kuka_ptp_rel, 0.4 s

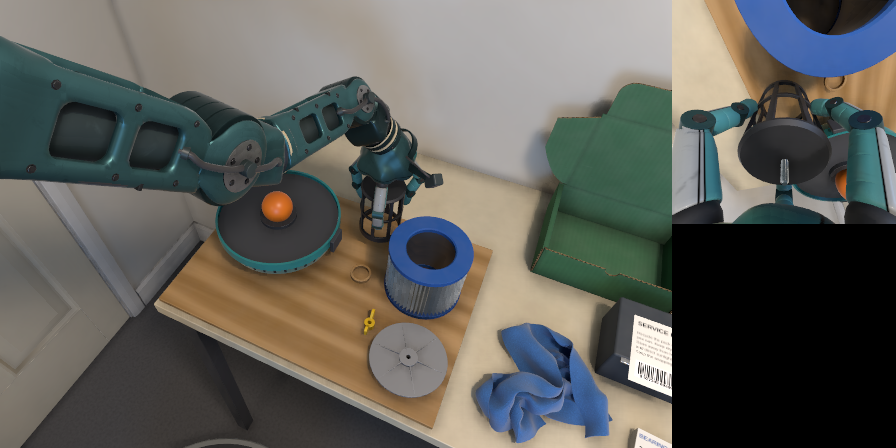R joints 8 36 39 -34 -47 -124, 598 -121 107, 0 0 -100, -68 73 0, 70, tips 0 -43 152, 37 22 152, -38 22 152. Torso joints 839. Base. Camera 51 -294 747, 57 28 -78, 43 -90 -1

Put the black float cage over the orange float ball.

PTP_REL {A1 -0.19, A2 -6.22, A3 26.08, A4 12.63, A5 -13.57, A6 -22.16}
GRIP(55.1)
